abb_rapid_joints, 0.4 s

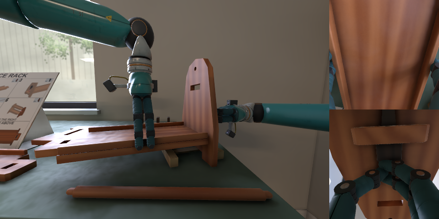R joints 55 65 -24 86 -23 76 -2, 497 -178 111, -12 99 1, -99 -12 -1, 0, tips 0 -2 143, 12 0 145, -12 1 145. L joints 130 45 -86 103 -79 80 92, 468 2 75, 2 -1 -100, 99 12 1, 126, tips 0 76 145, 12 -78 144, -12 -78 144. Torso joints 325. Base. Head -9 6. Camera 178 -14 160, 98 -15 -10, -15 -99 0
T_ROB_R: MoveAbsJ [54.9,65.4,-23.6,85.8,-22.9,75.7,-2.1], vmax, fine, tool0;
T_ROB_R: g_MoveTo 0.0;
T_ROB_R: Set_thumb [0.0,-2.3,143.2];
T_ROB_R: Set_index [11.5,0.4,145.1];
T_ROB_R: Set_middle [-11.5,0.6,145.0];
T_ROB_L: MoveAbsJ [129.5,45.2,-86.4,103.1,-79.4,80.3,91.5], vmax, fine, tool0;
T_ROB_L: g_MoveTo 126.1;
T_ROB_L: Set_thumb [0.0,75.7,144.6];
T_ROB_L: Set_index [11.5,-78.4,143.9];
T_ROB_L: Set_middle [-11.5,-77.7,144.5];
Set_torso [325.2];
Set_base [0.0,0.0,0.0];
Set_head [-8.6,5.7];

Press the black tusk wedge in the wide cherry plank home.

T_ROB_R: MoveAbsJ [54.6,64.4,-24.6,84.6,-24.2,76.0,-3.0], vmax, fine, tool0;
T_ROB_R: Set_thumb [0.0,14.9,132.7];
T_ROB_R: Set_index [11.5,-13.5,137.0];
T_ROB_R: Set_middle [-11.5,-13.5,137.4];
T_ROB_L: MoveAbsJ [129.7,45.1,-86.3,103.0,-79.5,80.4,91.3], vmax, fine, tool0;
T_ROB_L: g_MoveTo 121.6;
T_ROB_L: Set_thumb [0.0,47.6,151.5];
T_ROB_L: Set_index [11.5,-65.0,149.0];
T_ROB_L: Set_middle [-11.5,-47.9,152.4];
